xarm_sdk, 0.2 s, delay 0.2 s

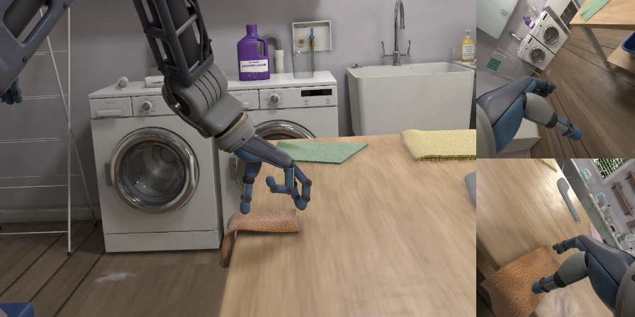R 638 -449 35, 0 -1 -100, 19 -98 1, 71, tips 13 -4 105, 20 80 107, 5 80 105, -9 34 55. L 641 -41 215, 0 0 -100, -100 0 0, 81, tips 13 10 103, 18 -89 104, 3 -89 105, -11 -90 102. Camera -290 -481 318, 97 9 -22, 7 -100 -6
right.set_servo_cartesian([638.3, -448.8, 35.5, 179.7, 0.1, 11.0])
right.set_gripper_position(753)
right.move_thumb(12.7, -3.8, 104.8)
right.move_index(19.5, 80.3, 106.9)
right.move_middle(5.5, 80.1, 105.0)
right.move_ring(-8.5, 33.9, 55.5)
left.set_servo_cartesian([640.8, -40.7, 215.5, 179.9, 0.0, -90.0])
left.set_gripper_position(850)
left.move_thumb(12.6, 10.3, 103.3)
left.move_index(17.8, -89.0, 104.3)
left.move_middle(3.4, -89.5, 105.3)
left.move_ring(-10.6, -90.1, 102.1)

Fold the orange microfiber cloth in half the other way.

right.set_servo_cartesian([638.3, -434.3, 39.2, 179.7, 0.2, 5.4])
right.set_gripper_position(679)
right.move_thumb(12.7, 3.4, 105.7)
right.move_index(19.4, 84.0, 106.2)
right.move_middle(5.5, 74.8, 105.0)
right.move_ring(-8.5, 33.3, 55.2)
left.set_servo_cartesian([640.9, -40.6, 215.4, 179.9, 0.0, -90.0])
